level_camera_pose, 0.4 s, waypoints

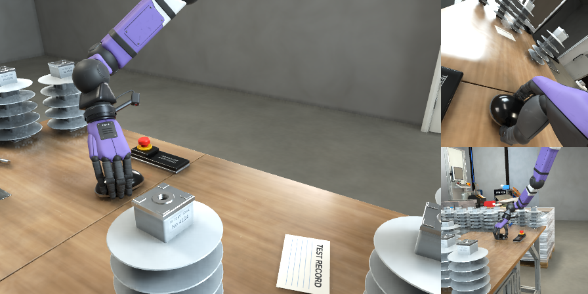R -213 413 706, -1 100 1, 45 1 -89, 58, tips 16 10 122, 21 82 123, 4 83 123, -13 84 119, -28 81 106. Base. Camera 428, 0 42 91, 100 1 0
R447603426499600501545501411058t500500500i500500500m500500500r500500500l500500500 B500500500

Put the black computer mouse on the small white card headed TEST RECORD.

R447602426499600500545501411041t501536490i499479498m501484497r500494500l500496501
